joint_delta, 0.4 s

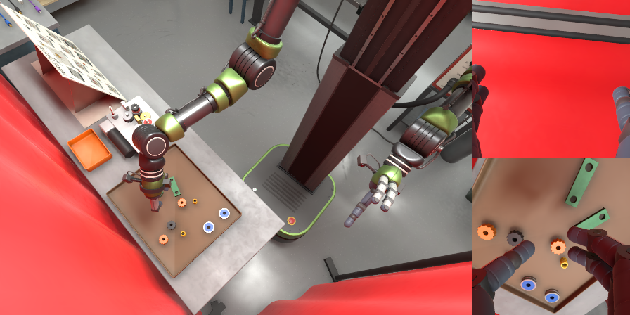R joints 7 17 72 31 -63 126, 617 -240 968, -1 0 -100, -78 -63 1, 34, tips 0 -26 145, 12 25 146, -12 25 147. L joints -7 -55 140 -11 -32 13, 360 215 1215, 100 0 7, 7 0 -100, 126, tips 0 75 145, 12 -74 147, -12 -74 147. Torso joints 840. Base. Camera 715 82 1857, -36 -24 -90, -67 74 7

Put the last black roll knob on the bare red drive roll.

R426578333528586458501t500500500i500500499m500500500 L498500500497500504500i500500500m500500500 B500500500
